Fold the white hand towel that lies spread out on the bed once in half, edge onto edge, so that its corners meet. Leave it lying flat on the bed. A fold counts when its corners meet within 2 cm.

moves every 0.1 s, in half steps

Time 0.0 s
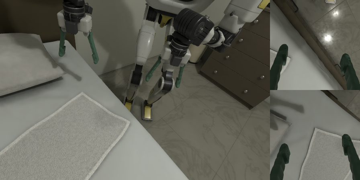C545 R462591373500600500600500493124e402486400 L554599364500600500600500493124e622559416

R500500500500500500460 L500500500500500500460
R501508498496504500460 L493504496496502500460
R504520497488508500460 L484510489486506501460
R506532497480512503460 L474518481477512501460
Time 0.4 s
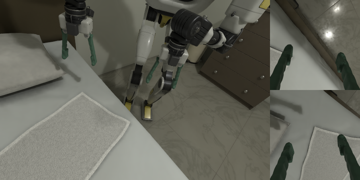C545 R462594372499600494599500489098e401487402 L551601363500600493599499490097e623559414

R506538497475518504460 L466522474471514502460
R506542497473520508460 L464524471470516504460
R506542497474522510460 L462526470469518506460
R509540496475522511460 L460528469471518507500
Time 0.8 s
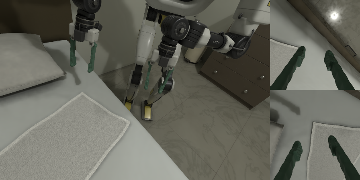C545 R464603371491597477596503473057e403495404 L543606357496596471598498478040e631557401

R509540496475520511471 L460528469470518509500
R509538496475520511500e521548500 L462526470472518509500
R511536497475520511500e524538486 L463526468474518510500
R513532498478518511500e529524461 L466526470478516511500
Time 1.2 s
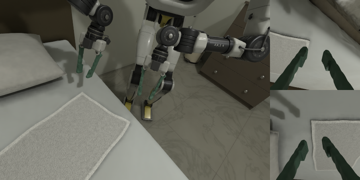C545 R466612371478590463591505459035e408505403 L535612350486587453594497466036e634549381

R510526499482514508500e534508439 L472524473483514511500
R506520497484512507500e540504424 L473520478485514510500
R505520496484512505500 L476520477484514507500
R507522495481514505500 L472522475483514509500
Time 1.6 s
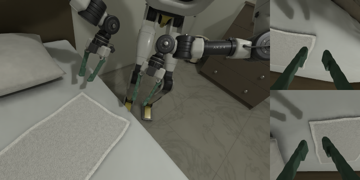C545 R467616370470584454586504450035e417507388 L530617345475579444590498457036e631542369

R506524497481514505500 L473522474485516510500
R504522505485512503500 L478518478488514509500
R503516502487508502500 L484512484492510507500
L490506492
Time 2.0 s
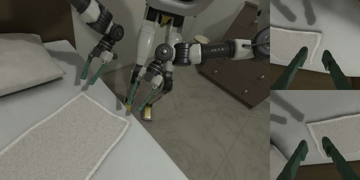C545 R468621370464577448582500443035e428513379 L525620340466573441587500450036e627537364

L497502496499502502500
hold
hold
R489534483 L486534483
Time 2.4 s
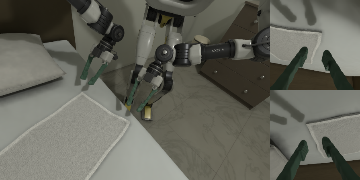C545 R468621370464577448582500443035e429513379 L525621340465572441586500449036e627537363

R480566466499500502500 L473566467e459516525
R478572465 L473574467e453514527
R482560474e518518501 L480562475500502500500
R489544483e509518509 L489546487
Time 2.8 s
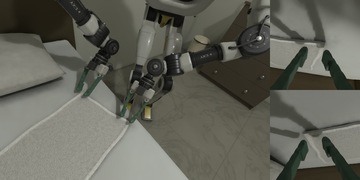C545 R464635363463576447582501443035e434517377 L520635333465572441586500449036e618540369

R495532493e505516512 L494532494
R499518497e504510505 L497518496
Re503502499
hold
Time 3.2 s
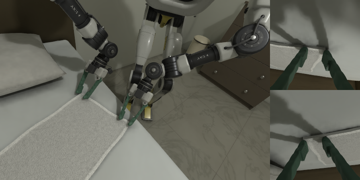C545 R464638362463577447582500443035e435519379 L519638333465572441586500449036e615541371

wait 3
L501504498
L501506498
R500504500500500500490 L500504500500500500490
R504504497 L497506501
R506502497500500500490 L495506502500500500490
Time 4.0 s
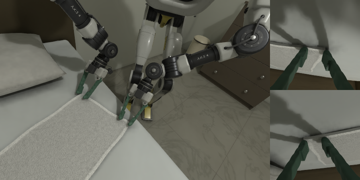C545 R464638362463577447582500443027e435519378 L519638333464572441586500449035e615541371

R504502497500500500490 L491504504
R506502497500500500490 L494504503499500497490
R506504497502500501491 L493506505501500498490
R506502497500500500493 L495504504500500500491
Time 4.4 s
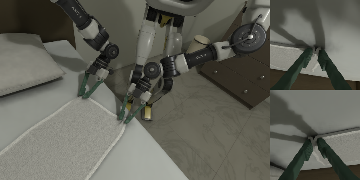C545 R465639361463577447582500443008e435520379 L517639334465573441586500449015e614541372

R504502497 L496504503500500500493
L498504499498500499495
L501504498
R500502500
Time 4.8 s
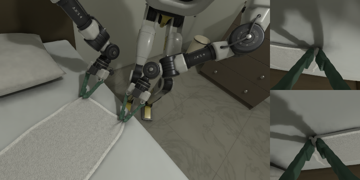C545 R466639361463576447582500443005e436520379 L516639334464572441586500449004e613541373

hold
hold
R504482505503500499500 L506484501503500499490
R509462512 L511462509504500497500
R516440520504500497500 L515440518505502498500
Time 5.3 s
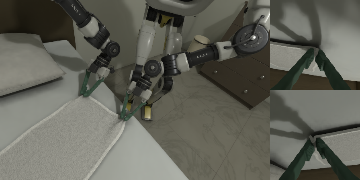C545 R467635362463577448582500443005e433519379 L518635335465573442586501449004e616541371

R525428532506498497500 L523430529506502497500e554486468
R531424543507498495495 L529426534507502495500e554488473
R534430546506498497500 L530428540507502495500
R538436551508498498500 L535436545507502495500
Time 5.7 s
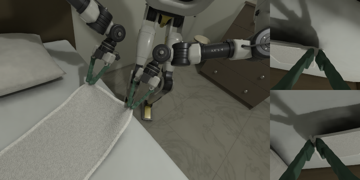C545 R472622369466581451583500444004e426514383 L522622341465577446585501447004e628539365

R542440556508500498500 L540440547507500495500
R544446561506500497500 L542446551507500495500
R546450562506498497500 L544452557507502495500
R549454564506498497500 L546458558507502495500
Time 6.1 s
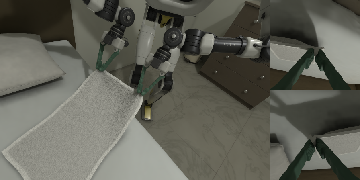C545 R482608383470584456583501445003e424517387 L532608354467581452584501446004e639540368

R551462565508500498500e518542526 L548462559507502495500
R547470563506500497500e519546531 L544470557506500494500
R541476557506500497500 L538478551505500496500
R533484544 L530486540504500497500
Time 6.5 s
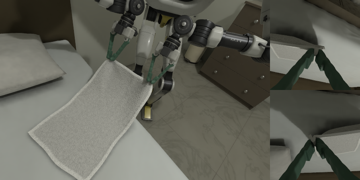C545 R493601396472587460583502445003e429525392 L541601366469584456584501445004e647542372

R523492529503500499500 L523492524504500497500
R503498502 L504498500501500498500
R485504478499500502500 L486502476497500501500
R466510449495500502500 L466508449494502503500
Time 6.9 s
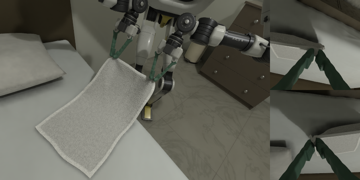C545 R494600397472588461583502445003e430527393 L543600366470585456584501445004e648542372

R456514432492500502500 L456514432494502506500
R452516425494500503500 L453516424494500506500
R452516425495500502500e463456496 L454516426493500505500e466490479
R452516425493500501500e468456496 L452516425493502505500e463484472
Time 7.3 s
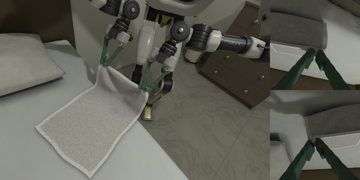C545 R484603382470585457583501444003e422518393 L533603352467581452583502445004e642542370

R452516425494500503500e472464501 L453516424493502505500
R457514433495500502500e476472507 L457514430495500504500
R464512441495500502500e477476508 L463510438495500504500
R470508451e484482507 L470508451
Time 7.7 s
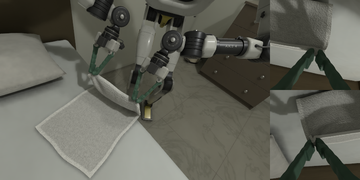C545 R475606367469583453583500444003e417512394 L524606337465579449583502445004e635540367

R477504464e486488508 L478506462496500503500
R487502482e492492502 L487502479
Re497494496
Re500496496
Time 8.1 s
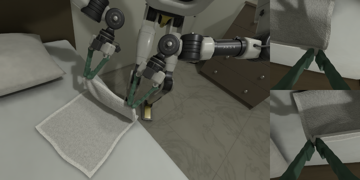C545 R472607362468582453583500444003e415510395 L520607332464577448583502445004e631539365

R500500500e500500500
Re500502500
Re500500500
Re500498500
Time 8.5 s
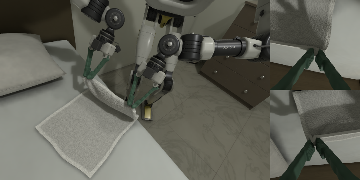C545 R472607362468582453583500444003e415510395 L521607332464577448583502445004e632539365

Re500500500
hold
hold
hold
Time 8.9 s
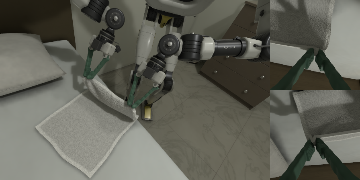C545 R472607362468582453583500444003e415510395 L521607332464577448583502445004e632539365

hold
hold
hold
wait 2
R500498500 L500498500
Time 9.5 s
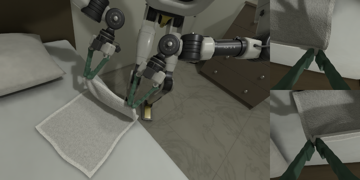C545 R472607362468582453583500444003e415510395 L521607332464577448583502445004e632539365

hold
R500498500e498502492 Le503510499
Re495508493 L500498500e505522498
Re491516500 Le506530497
